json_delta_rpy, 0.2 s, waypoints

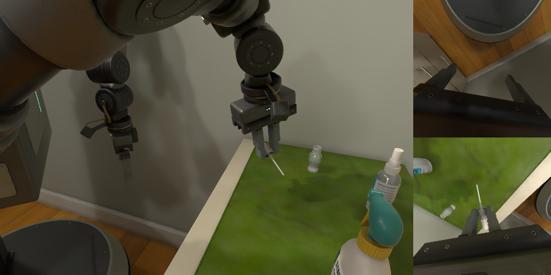R 570 -306 710, 25 4 -97, -97 5 -25, 20. L 316 22 545, 0 0 -100, 0 100 0, 110. Camera 263 -685 964, 37 82 -44, 91 -41 1

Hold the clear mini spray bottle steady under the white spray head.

{"right": {"position": {"x": 8.0, "y": -1.9, "z": 8.7}, "rotation": {"roll": 9.3, "pitch": -1.9, "yaw": -4.7}, "grip": 0.15}, "left": {"position": {"x": 0.1, "y": 0.0, "z": 0.1}}}
